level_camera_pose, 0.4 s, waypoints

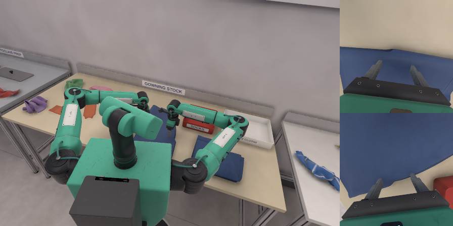R 69 847 867, 0 100 0, 32 0 95, 80. L -128 844 933, 0 100 0, 31 0 95, 81. Base. Camera 901, 4 62 78, 100 -7 0
R517712467500600500532500595080 L468711483500600500531500595081 B500500500

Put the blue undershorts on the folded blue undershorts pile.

R517719467 L468719483500600500531500595081
